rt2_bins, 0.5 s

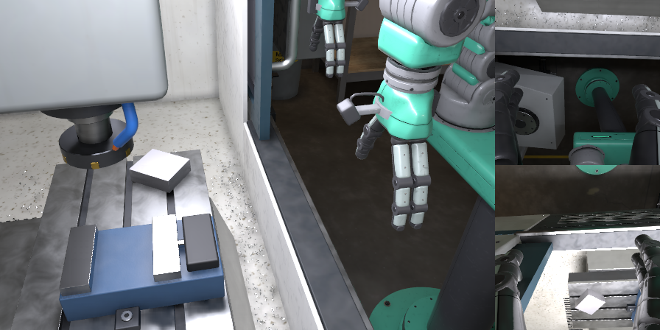R 489 -189 254, 0 0 -100, 0 100 0, 126, tips 0 -75 146, 12 74 147, -12 74 147. L 566 282 270, 2 -2 -100, -2 -100 2, 126, tips 0 75 145, 12 -74 147, -12 -74 147. Camera 837 711 639, -15 -80 -59, -98 19 0

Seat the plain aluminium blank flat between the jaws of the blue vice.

0 70 116 129 128 128 128 0 128 128 128 128 128 128 128 128 128 173 52 104 114 98 105 0 128 128 128 128 128 128 128 128 128
